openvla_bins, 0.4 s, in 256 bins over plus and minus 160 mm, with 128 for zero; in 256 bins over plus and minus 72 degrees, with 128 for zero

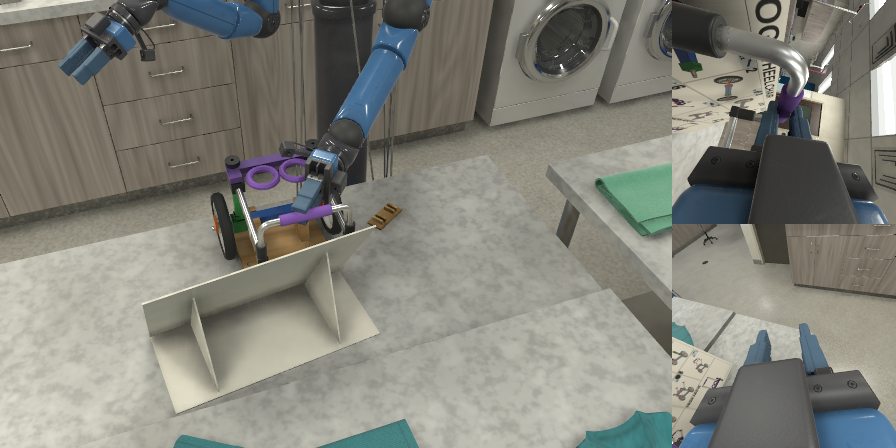R -505 -295 1266, -61 76 -20, -74 -46 49, 40. L -62 -21 1166, -36 67 -65, 3 -69 -73, 18. Base. Camera 1062, 0 -73 -68

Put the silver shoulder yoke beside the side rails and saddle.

128 128 128 128 128 128 109 127 124 124 128 128 128 24 128 128 128
